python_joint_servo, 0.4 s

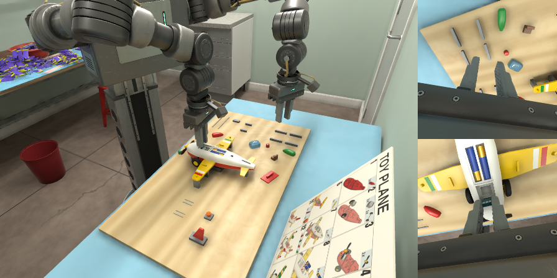R joints 103 -2 -116 106 -61 6 -6, 427 -6 894, -1 1 -100, 38 -92 -1, 16. L joints 107 32 -123 103 -64 9 -28, 523 262 919, 0 0 -100, -12 -99 0, 27. Torso joints 729. Camera 986 -390 1364, -67 49 -56, 62 79 -4
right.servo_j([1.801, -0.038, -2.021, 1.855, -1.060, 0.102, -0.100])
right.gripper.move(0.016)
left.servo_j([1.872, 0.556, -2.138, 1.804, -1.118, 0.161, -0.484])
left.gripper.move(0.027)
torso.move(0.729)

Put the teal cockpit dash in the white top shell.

right.servo_j([1.811, -0.040, -2.018, 1.875, -1.069, 0.087, -0.080])
right.gripper.move(0.009)
